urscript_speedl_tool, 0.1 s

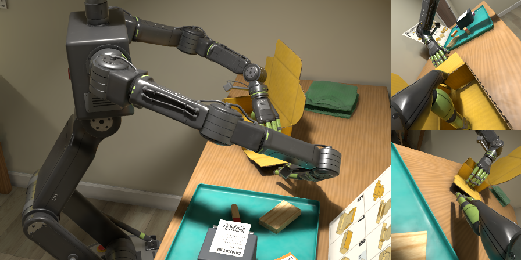R 276 901 1161, -3 100 8, -24 -8 97, 29, tips 56 104 74, 27 142 99, 4 153 102, -17 143 100, -40 123 85. L 203 872 1419, 3 99 -12, -22 12 97, 96, tips 15 15 121, 21 -103 125, 4 -108 124, -13 -108 121, -28 -109 99. Base. Camera 1732, -1 50 86, 100 2 0

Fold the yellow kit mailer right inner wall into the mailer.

speedl(in_tool([0.000, 0.000, 0.000, 0.00, 0.00, 0.00]), a=5) # right
rq_move(179) # right
set_thumb([0.000, 0.000, 0.000]) # right
set_index([0.000, 0.000, 0.000]) # right
set_middle([0.000, 0.000, 0.000]) # right
set_ring([0.000, 0.000, 0.000]) # right
set_little([0.000, 0.000, 0.000]) # right
speedl(in_tool([0.001, 0.011, -0.005, 0.00, 0.00, 0.00]), a=5) # left
rq_move(24) # left
set_thumb([-0.002, -0.010, 0.006]) # left
set_index([0.000, 0.000, 0.000]) # left
set_middle([0.000, 0.015, 0.008]) # left
set_ring([0.000, -0.014, 0.002]) # left
set_little([0.000, 0.000, 0.000]) # left
set_base([0.000, 0.000, 0.00])
